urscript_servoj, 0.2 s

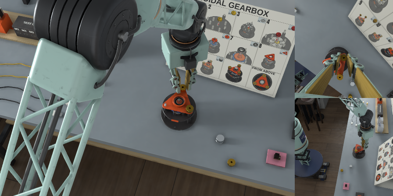R joints 13 44 94 0 43 134, 843 -184 125, 0 0 -100, 54 -84 0, 24. Torso joints 165. Camera 158 -328 1204, 48 19 -86, 29 -96 -6
servoj([0.2230, 0.7662, 1.6336, 0.0007, 0.7432, 2.3454])
rq_move(220)
set_torso([0.165])

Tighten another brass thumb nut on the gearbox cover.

servoj([0.2233, 0.7661, 1.6338, 0.0017, 0.7427, 2.7020])
rq_move(237)
